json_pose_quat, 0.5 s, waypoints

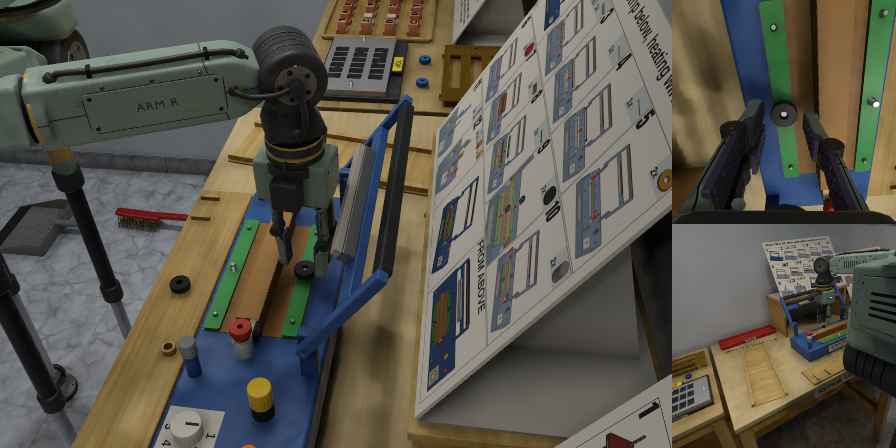R 647 -224 105, 0 0 -100, -99 13 0, 37. Base. Camera 793 -822 660, -13 76 -64, 99 14 -4
{"arm": {"position": [0.647, -0.224, 0.105], "rotation": [0.000, 0.661, -0.751, -0.001], "gripper": 0.037}, "base": [0.000, 0.000, 0.000]}

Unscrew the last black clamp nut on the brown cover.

{"arm": {"position": [0.645, -0.227, 0.088], "gripper": 0.034}}
